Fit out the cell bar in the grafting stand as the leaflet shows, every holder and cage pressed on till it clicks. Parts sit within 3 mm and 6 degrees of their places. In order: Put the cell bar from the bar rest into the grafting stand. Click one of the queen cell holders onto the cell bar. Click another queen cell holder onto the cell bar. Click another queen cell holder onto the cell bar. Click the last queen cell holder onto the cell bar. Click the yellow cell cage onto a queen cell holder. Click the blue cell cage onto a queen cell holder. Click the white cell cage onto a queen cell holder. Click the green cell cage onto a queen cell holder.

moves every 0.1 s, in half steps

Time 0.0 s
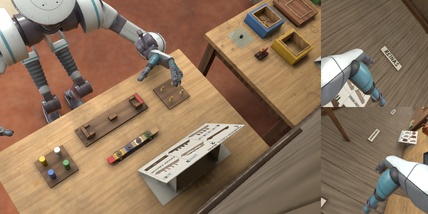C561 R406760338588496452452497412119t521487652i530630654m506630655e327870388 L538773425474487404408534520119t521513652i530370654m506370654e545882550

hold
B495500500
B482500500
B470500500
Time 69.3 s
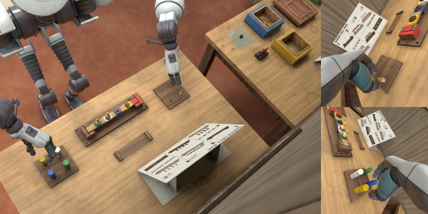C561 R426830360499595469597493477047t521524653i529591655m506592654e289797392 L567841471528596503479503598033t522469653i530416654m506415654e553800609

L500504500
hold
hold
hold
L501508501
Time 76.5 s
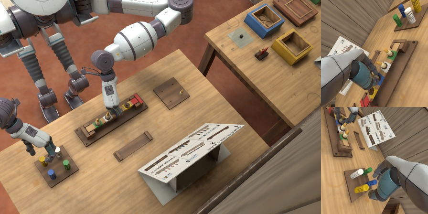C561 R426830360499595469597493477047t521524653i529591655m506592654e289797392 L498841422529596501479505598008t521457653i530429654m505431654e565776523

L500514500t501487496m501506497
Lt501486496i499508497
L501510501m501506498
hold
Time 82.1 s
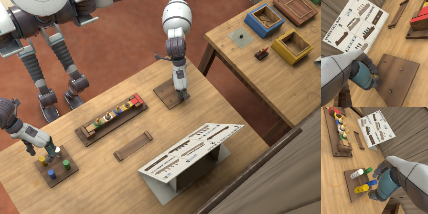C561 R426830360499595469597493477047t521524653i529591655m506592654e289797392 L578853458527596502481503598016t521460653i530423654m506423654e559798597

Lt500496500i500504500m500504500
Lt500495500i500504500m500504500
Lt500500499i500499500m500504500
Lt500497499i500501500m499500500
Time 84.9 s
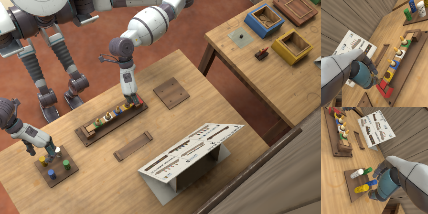C561 R426830360499595469597493477047t521524653i529591655m506592654e289797392 L514833433527596501478505597008t521455652i530427654m506426654e568778548

L464526486
L487522496
L497514500
L500506500
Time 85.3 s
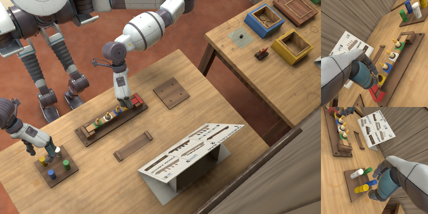C561 R426830360499595469597493477047t521524653i529591655m506592654e289796392 L509837432527596500478506597008t521455652i530427654m506426654e568778542

hold
L500502500
hold
hold
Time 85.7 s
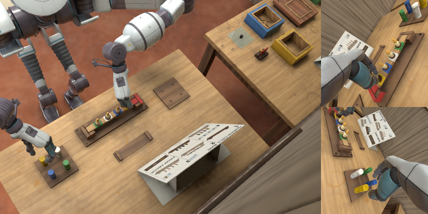C561 R426830360499595469597493477047t521524653i529591655m506592654e289796392 L509838432526596500478506597008t521455652i530427654m506426654e568778542

hold
L499500501
L497502503497500500500
L499506501
L501510501
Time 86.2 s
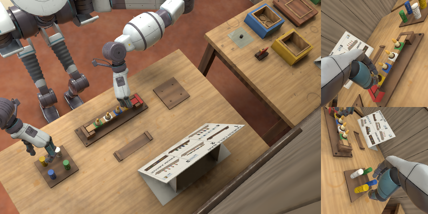C561 R426830360499595469597493477047t521524653i529591655m506592654e289796392 L509838432526596499478507597008t521455652i530427654m506426654e568779543

L500512500
L500510500
L500510500t500489497m501505498
L499510501
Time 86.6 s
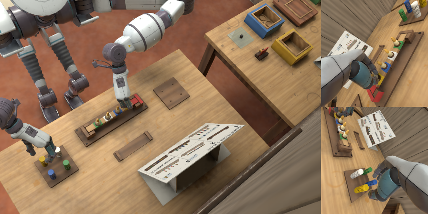C561 R426830360499595469597493477047t521524653i529591655m506592654e289796392 L509840432527596499478507597008t521455652i530427654m506426654e568780542

L499512501500500500500
L500514500
L501514501
hold
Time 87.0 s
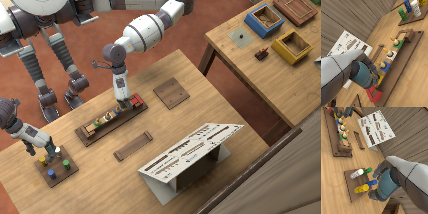C561 R426830360499595469597493477047t521524653i529591655m506592654e289796392 L509842432527596498478508597008t521455653i530428654m506426654e568781542

hold
L500506500t501493498i500504499m500504499
L500502500t500499500i500501500m500501500
L500500500t500501500i500499500m500499500
hold
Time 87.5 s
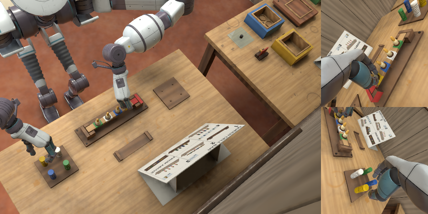C561 R426830360499595469597493477047t521524653i529591655m506592654e289796392 L509841432527596499478507597010t521456653i530427654m506425654e568781542

Lt500501500i500499500m500499500
L501500501t500501500i500499500m500499500
L501490501t500504500i500496500m500496500
L501478501t500510500i500490500m500491500
L507462507t501510500i499487500m500490500e497476519
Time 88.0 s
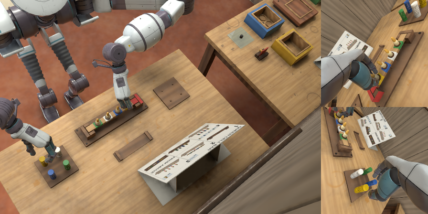C561 R426830360499595469597493477047t521524653i529591655m506592654e289796392 L509839432527596499478507597019t520461653i530422654m506421654e568780543

L516448518i500492500m500495500
L537444540i500499500
L558446559t500502500
L574452571
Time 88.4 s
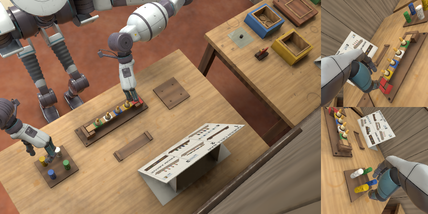C561 R426830360500595469597493477047t521524653i529591655m506592654e289796392 L516828440527596499478507597032t521468653i530415654m506415654e567779558

L578460577
L580466579
L581470580
L581474580
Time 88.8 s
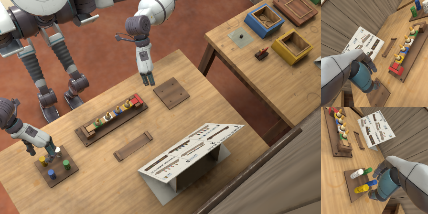C561 R426830360500595469597493477047t521524653i529591655m506592654e289796392 L534820457527596498478508597033t521468653i530416654m506415654e563788587

L580478579
L574480571
L563484561
L544490543
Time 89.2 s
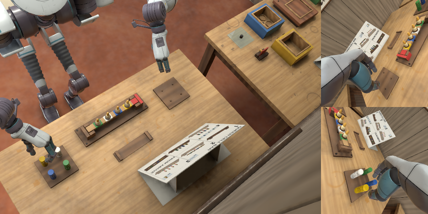C561 R426830360499595469597493477047t521524653i529591655m506592654e289796392 L550815473527596498478508597033t521468653i530416654m506416654e554796607

L526494524
L513498509
L503500503
hold
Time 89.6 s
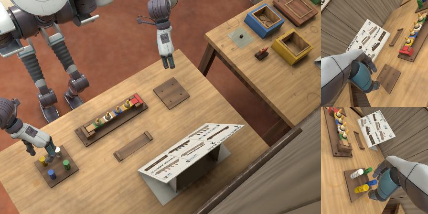C561 R426830360499595469597493477047t521524653i529591655m506592654e289796392 L554815476527596499478507597033t521468653i530416654m506416654e552798610

hold
R499510501
R497522503
R497534503
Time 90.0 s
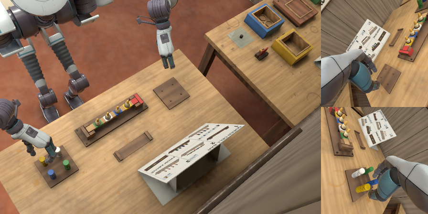C561 R426833360499595469597493477047t521524653i529591655m506592654e289797393 L554814476527596499478507597033t521468653i530416654m506416654e552798610

R499542501
R499544501
R499540501
R500530500
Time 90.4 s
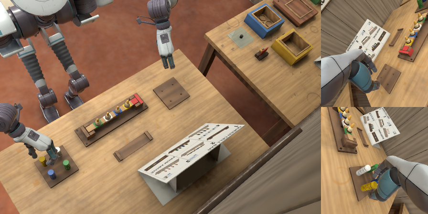C561 R426842361499595469597493477047t521524653i529591655m506592654e288799393 L554814476527596499478507597033t521468653i530416654m506416654e552798610

R499520499
hold
R500502500
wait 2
Rt501503500i501498500m500499500
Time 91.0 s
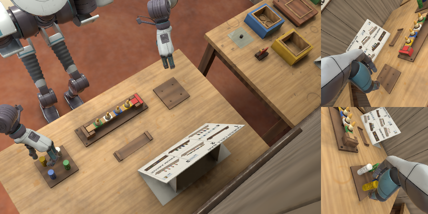C561 R426844361499595469597493477047t521524653i529591655m506591654e287800394 L554814476527596499478507597033t521468653i530416654m506416654e552798610

Rt501507500i501495500m500495500
hold
Rt500505500i500495500m500495500
Rt500504500i500495500m500495500
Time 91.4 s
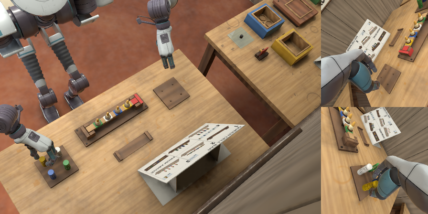C561 R426844361499595469597493477034t522531653i530586655m506586654e287800394 L554814476527596499478507597033t521468653i530416654m506416654e552798610

Rt499504500i500495500m500495500
Rt500504500i500495500m500495500
Rt500505500i500495500m500495500
Rt500505500i500495500m500495500
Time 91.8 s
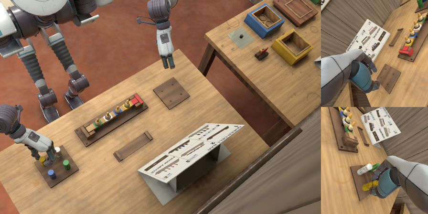C561 R426844361499595469597493477023t522536654i530579655m506580654e287800394 L554814476527596499478507597033t521468653i530416654m506416654e552798610

Rt500505500i500495500m500495500
Rt500505500i500495500m500495500
Rt500500499i500495500m500501500
Rt500505498i500498499m500499499
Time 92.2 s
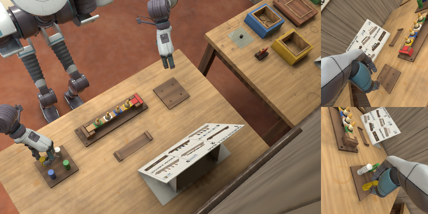C561 R426844361499595469597493477019t522537654i530575655m506578655e287800394 L554814476527596499478507597033t521468653i530416654m506416654e552798610

Rt500511497i499496498m500497498
Rt501513497i499496498
Rt501511497i500495498
Rm501496499
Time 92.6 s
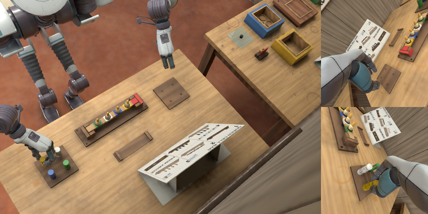C561 R426844361499595469597493477017t522540653i530576654m505578654e287800394 L554814476527596499478507597033t521468653i530416654m506416654e552798610

hold
hold
R500490500
R501476501
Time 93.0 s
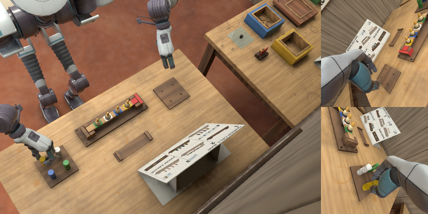C561 R426842361499595469597493477017t522540653i530576654m506578655e287800394 L554814476527596499478507597033t521468653i530416654m506416654e552798610

R506456505
R513436512500498500500
R528424526500494500500
R544422538500492500500e545470468
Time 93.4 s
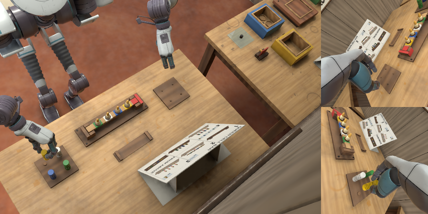C561 R430828365501595469598493480017t522540653i530575654m506578655e291797391 L553814476527596499478507597033t521468653i530416654m506416654e552798610

R559428549500490500500t501511497i499494498m500495498
R569438558501488501500t501509498
R575452563501488501500
R576460565500488500500i500495499e580468460 Le500502500
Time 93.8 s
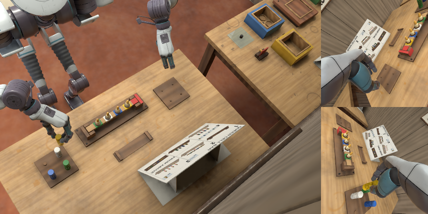C561 R445816377503595469599493488017t522539653i530575654m506577654e306791382 L554815476527596499478507597033t521468653i530416654m506416654e552798610

R576468568501486499500e584466465
R579472570501486499500e584472465
R582478570501486499500e595476468
R582484570501486499500e594476472
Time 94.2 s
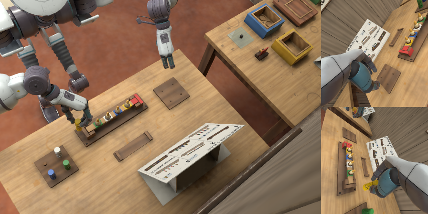C561 R463810393506595470600493498016t522539653i530575654m506577654e325784374 L553815476527596499478507597033t521468653i530416654m506416654e552798610

R582488570500486500500t500510497i499494498e598476476
R582490570500486500500t500510498e600476480
R581496572501486499500e598484485
R581496572501486499500i500495499e602484490
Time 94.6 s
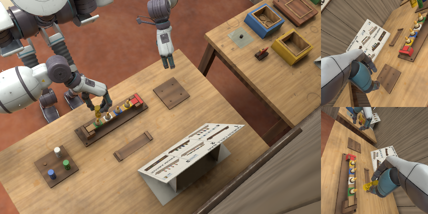C561 R481808408509595472599493509016t522539653i530575654m506577654e347779370 L554814476527596499478507597033t521468653i530416654m506416654e552798610

R582502570501486499500t501511497e605486496
R582506570501486499500t500510497e602492499
R582512570501484499500i500494498e601496503
R579516568501486499500i500495498e595498506
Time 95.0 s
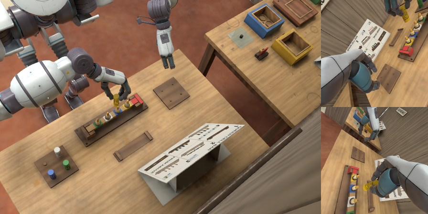C561 R499810424512596473598493519016t522539653i530575654m506577654e371776369 L554814476527596499478507597033t521468653i530416654m506416654e552798610

R569528561501488499500t501511497i500494498e585508508
R557536550501490499500t501513496m500495498
R535532530500494497500t501514496i499493498
R513524512500496497500
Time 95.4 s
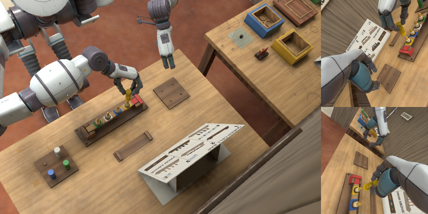C561 R510816433514596474597493525016t522540653i530575654m505577654e386778371 L554815476527596499478507597033t521468653i530416654m506416654e552798610

R500514503m501494498
R499508499t500509498i500495499m501496499
hold
Ri500495498
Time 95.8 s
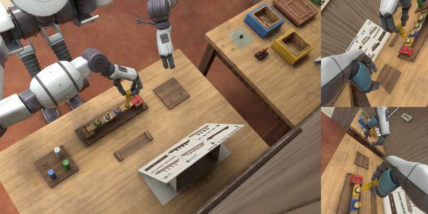C561 R510818433514596475596492526016t522539653i530575655m506578655e386780371 L554814476527596499478507597033t521468653i530416654m506416654e552798610

Rm500495498
R500500500
hold
hold
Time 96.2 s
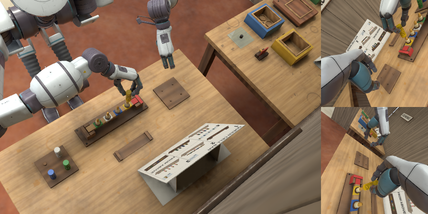C561 R510818433514596475596492526016t522539653i530575654m506577654e386780371 L553814476527596499478507597033t521468653i530416654m506416654e552798610

R497504503
R494510503497500500500
R496518502
R499524501
